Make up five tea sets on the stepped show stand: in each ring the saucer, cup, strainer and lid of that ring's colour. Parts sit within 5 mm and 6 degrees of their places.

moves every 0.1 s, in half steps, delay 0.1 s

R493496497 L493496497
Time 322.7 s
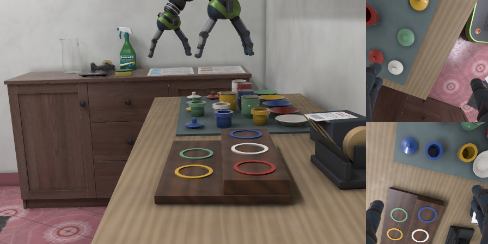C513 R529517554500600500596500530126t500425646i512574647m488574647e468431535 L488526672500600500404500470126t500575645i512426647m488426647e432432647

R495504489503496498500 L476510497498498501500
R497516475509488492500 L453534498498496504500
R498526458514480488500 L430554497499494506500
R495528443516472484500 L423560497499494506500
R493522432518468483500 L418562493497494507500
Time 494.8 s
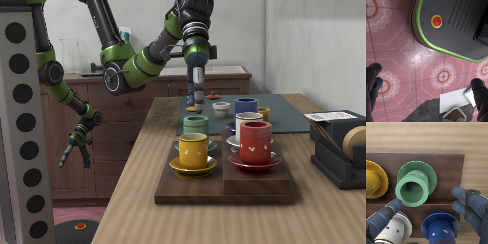C513 R510543509500600500495500600073t500454645i512544646m488545647e457536575 L374652719485595474445470422126t500575645i512426647m488426647e362544694

R526500627501466502500
R526508627501466502500
R525514626503466501500
R525516626502468499500
R525516626502468499500
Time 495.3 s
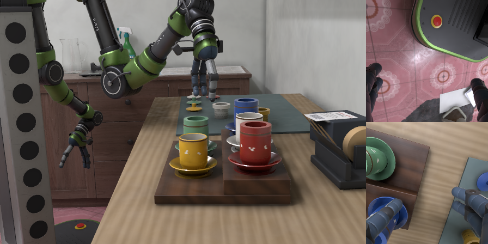C513 R516542537500600499469501595073t500454645i512544646m488545647e452540588 L374652719485595474445470422126t500575645i512426647m488426647e362544694

R527516624502466499500
R527516624502466499500
R527518624503466501500
R528518626502466499500
R526518627502466499500
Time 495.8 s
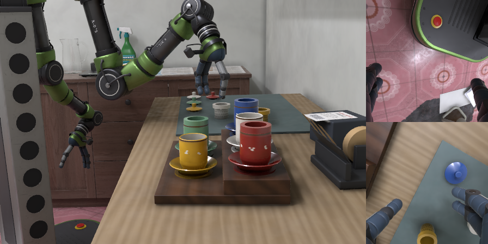C513 R522546565500600499446501584073t500454645i512544646m488545647e446543598 L374652719485595474445470422126t500575645i512426647m488426647e362544694

R526516627502468499500
R526516623503468501500
R525516618503468501500
R523514605502472499500
R519512589502476499500
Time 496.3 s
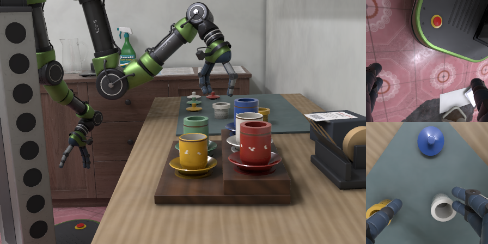C513 R528550593500600499427500568073t500454645i512544646m488545647e444543603 L374652719485595474445470422126t500575645i512426647m488426647e362544694

R514508563502484499500
hold
R501500512
hold
hold
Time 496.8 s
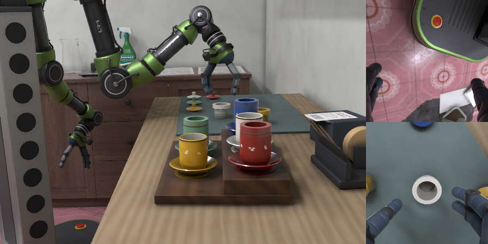C513 R531552606500600500419500559073t500454645i512544646m488545647e445543605 L374652719485595474445470422126t500575645i512426647m488426647e362544694

hold
R501522497
R501544497503498501500
R501554497
R499548498
R500534500
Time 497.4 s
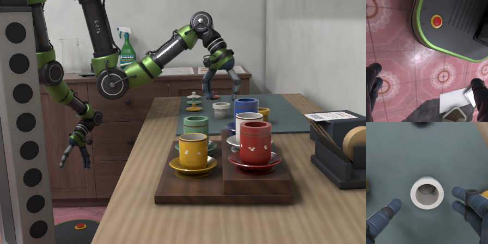C513 R531558606500600501419499558073t500454645i512544646m488545647e442543604 L374652719485595474445470422126t500575645i512426647m488426647e362544694

R497524499
R497512499
hold
hold
hold
